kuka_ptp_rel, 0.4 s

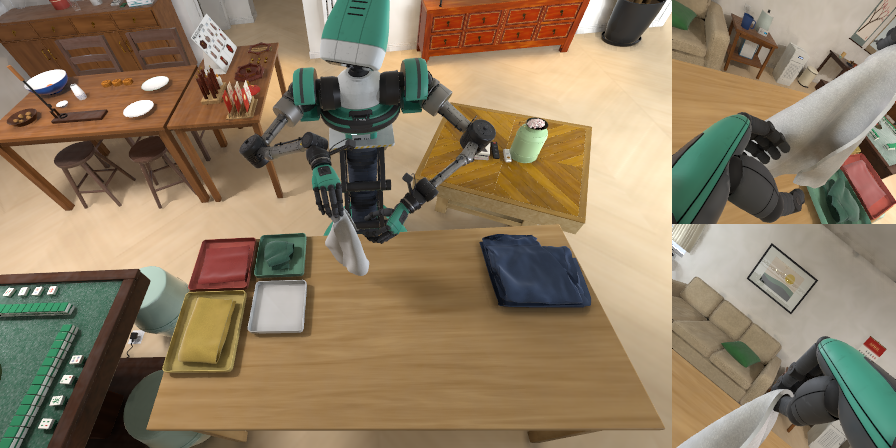R joints 73 40 -52 110 29 -64 48, 613 -78 408, 57 15 -81, 78 20 59, 0, tips 15 37 125, 20 51 126, 4 49 127, -12 47 122, -28 49 110. L joints 63 47 -67 99 93 -27 54, 546 3 247, -14 -90 -41, -99 11 11, 45, tips 15 -17 124, 21 -77 125, 4 -77 125, -12 -78 122, -27 -80 109. Torso joints 290. Base. Camera 1199 -14 1108, -61 -8 -79, -1 100 -9

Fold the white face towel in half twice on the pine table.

L: PTP_REL {A1 0.13, A2 -2.51, A3 -1.81, A4 -0.02, A5 -5.32, A6 1.70, A7 4.56}
L: GRIP(45.5)
